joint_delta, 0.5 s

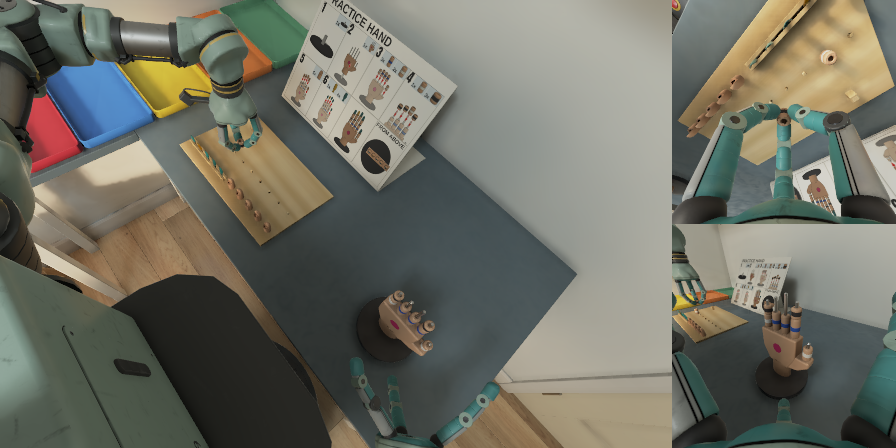R joints -26 41 -10 141 49 -13 109, 357 -145 164, 76 64 0, 56 -66 -50, 142, tips 0 -109 127, 96 55 129, -96 55 129. L joints 69 74 -76 105 -129 102 78, 420 442 91, 0 0 -100, 20 98 0, 12, tips 0 14 147, 12 -7 147, -12 -7 146. Torso joints 355. Base. Camera 199 -54 690, 38 29 -88, 75 -65 11

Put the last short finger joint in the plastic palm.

R500503492492499513490500t500500500i500500500m500500500 L584435514606472643594488t500492496i491506494m509506495 T505 B500500500
